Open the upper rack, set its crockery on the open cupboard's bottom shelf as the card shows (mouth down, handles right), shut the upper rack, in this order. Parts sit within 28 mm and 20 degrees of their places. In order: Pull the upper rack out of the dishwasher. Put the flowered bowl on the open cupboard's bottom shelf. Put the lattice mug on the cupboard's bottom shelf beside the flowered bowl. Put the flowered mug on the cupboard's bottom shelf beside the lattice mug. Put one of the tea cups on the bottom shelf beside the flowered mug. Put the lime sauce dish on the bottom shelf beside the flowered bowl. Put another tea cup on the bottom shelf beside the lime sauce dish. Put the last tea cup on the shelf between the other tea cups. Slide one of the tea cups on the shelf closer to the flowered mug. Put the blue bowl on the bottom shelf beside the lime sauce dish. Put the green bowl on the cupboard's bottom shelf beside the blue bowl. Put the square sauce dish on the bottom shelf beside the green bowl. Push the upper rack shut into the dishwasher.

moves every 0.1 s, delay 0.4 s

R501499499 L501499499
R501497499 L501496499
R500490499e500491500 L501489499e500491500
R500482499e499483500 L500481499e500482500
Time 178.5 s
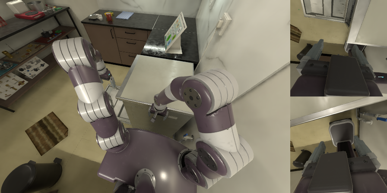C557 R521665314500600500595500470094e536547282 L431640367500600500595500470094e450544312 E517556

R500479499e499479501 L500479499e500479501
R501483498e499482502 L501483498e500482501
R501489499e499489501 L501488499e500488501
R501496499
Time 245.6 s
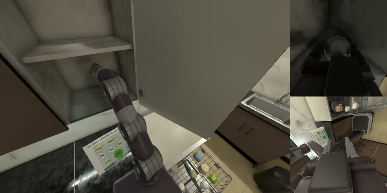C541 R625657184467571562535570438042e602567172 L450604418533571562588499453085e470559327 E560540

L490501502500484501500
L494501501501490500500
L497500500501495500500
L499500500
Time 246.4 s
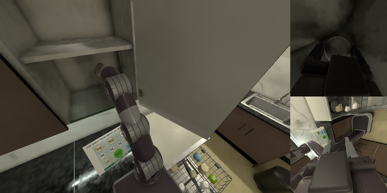C541 R625657184467571562534570438042e602567172 L443603420509570571599501487085e475553323 E560540

L500504499
L501505499
L501505499
L500499499
hold
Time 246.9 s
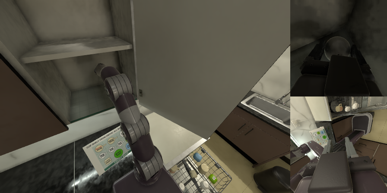C541 R625657184467571562534570438042e602567172 L443604420509571570599500487085e475554323 E560540

hold
hold
hold
hold
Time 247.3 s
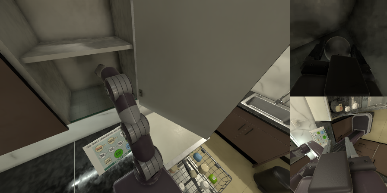C541 R625657184467571562534570438042e602567172 L443605420509571570599500487085e475554323 E560540

L500499499500500500514
hold
L500499500
hold
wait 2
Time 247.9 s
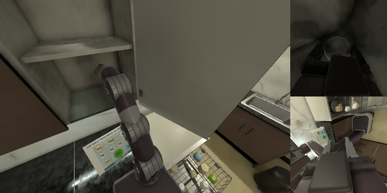C541 R625657184467571562534570438042e602567172 L443605420509571570599500487088e475554323 E560540

hold
L500499496
L499497491500500499500
L498494486
L498493482
L498493480
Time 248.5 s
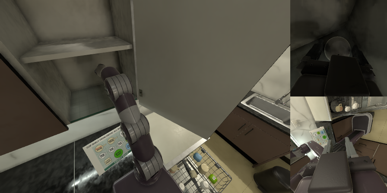C541 R625657184467571562534570438042e602567172 L443605420509571570599500487094e475554323 E560540

L499493479
L503494476
L508496472
L514497466
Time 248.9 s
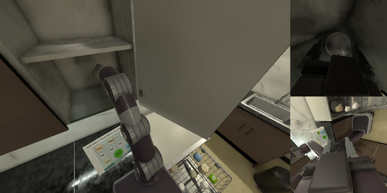C541 R625657184467571562535570438042e602567172 L442603415509571570599500487094e476551319 E560540

L519498462
L523499460
L523499459
L523500458
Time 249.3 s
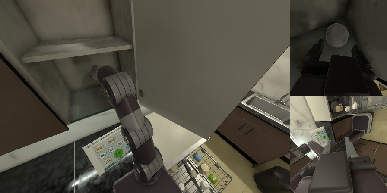C541 R625657184467571562535570438042e602567172 L444601404509571570599500487094e480546311 E560540

L523500459
L522500460
L522500460
L522500460
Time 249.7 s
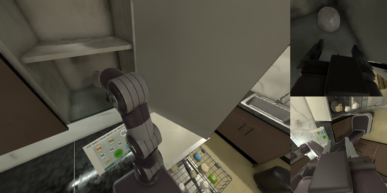C541 R625657184467571562535570438042e602566172 L452600387509570571599500488094e490540296 E560540

L523501461499502499500
L523501463499506499500
L521500467499512500500
L518500473499516500500
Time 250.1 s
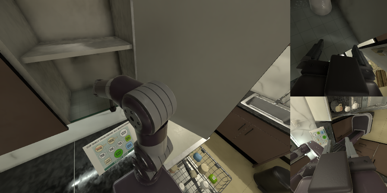C541 R625657184467571562535570438042e602566172 L462600368509570571599500488094e504538282 E560540

L514500481499517499500
L508500489499513499500
L502501496
hold
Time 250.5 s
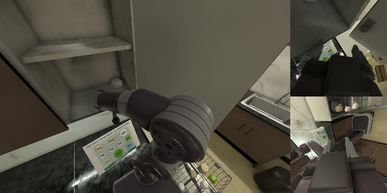C541 R625657185467571562534570438042e601567173 L472600352515570570598500479094e516540273 E560540

hold
hold
hold
hold
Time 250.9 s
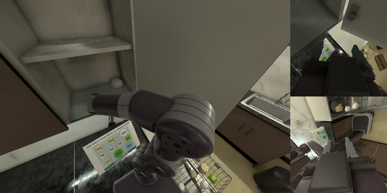C541 R625657184467571562534570438042e602567172 L477600345527570566593500462094e517540274 E560540

L498501503
hold
hold
hold
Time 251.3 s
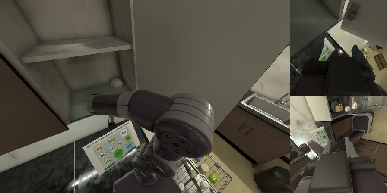C541 R625657185467571562534570438042e601567172 L477600345527571566593500462094e517539274 E560540

hold
R499501501 L499502501
R499504501e500505500 L499505501e499504500
R499507501e500509500 L499508501e500509500
R500510501e500512500 L499511501e501513499
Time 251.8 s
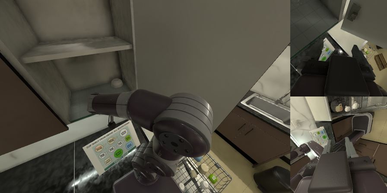C541 R625657185467571562534570438042e601567172 L477600346527571566593500462094e517539275 E560540

R500514501e500515500 L500515501e500516500
R499518501e500519500 L500518501e500518500
R499521500e500521499 L499521501e499519500
R499523500e502522499 L499524501e498520501
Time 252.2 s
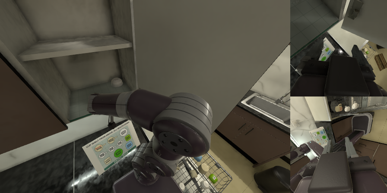C541 R625657185467571562534570438042e602566172 L476601346527571566593500462094e516539275 E560540

R499523501e502522499 L499524501e499520501
R500522501e501521500 L499522501e500520500
R500519501e500520500 L499520501e500520500
R499518501e499520500 L500520500e500520500
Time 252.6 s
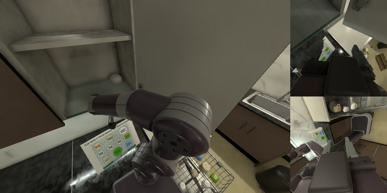C541 R625658184467571562534570438042e602566172 L476601346527571566593500462094e516538275 E560540

R499519501e500519500 L500519500e500519500
R499518500e500519500 L499518501e500519500
R500517500e499518500 L499518501e500519500
R500517501e500518500 L499518501e500519500
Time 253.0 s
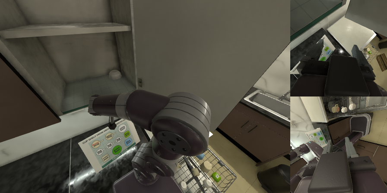C541 R625659185467571562534570438042e602567172 L476602346527570566593500462094e516538275 E560540

R499519501e500519500 L499519501e500519500
R499519501e500519500 L499520501e500519500
R499518501e500519500 L499519501e500519500
R500518501e500519500 L499518501e500519500
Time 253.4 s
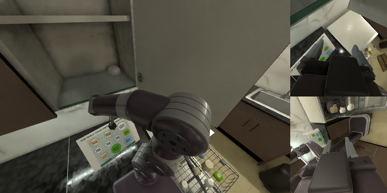C541 R625659184467571562534570438042e602567172 L477602346527571566593500462094e516538275 E560540

R500518500e500519500 L500519501e500520500
R499518500e499519500 L500519501e500520500
R499518501e499519500 L499519500e500520500
R500518501e500519500 L499519500e500520500
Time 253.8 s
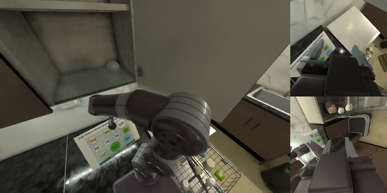C541 R625659185467571562534570438042e602567172 L476602346527571566593500462094e516538275 E560540

R499520501e500520500 L499521501e500520500
R499520501e500521500 L500520501e500520500
R500518500e500519500 L500519501e500520500
R500519500e500520500 L499520501e499520500
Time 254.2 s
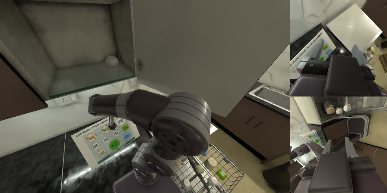C541 R625659185467571562534570438042e602566172 L476602346527571566593500462094e516538275 E560540

R499519501e500520500 L499520501e500520500
R499519501e500519500 L499520501e500520500
R499520501e500521500 L499520501e500520500
R500520501e500521500 L499520500e500520500
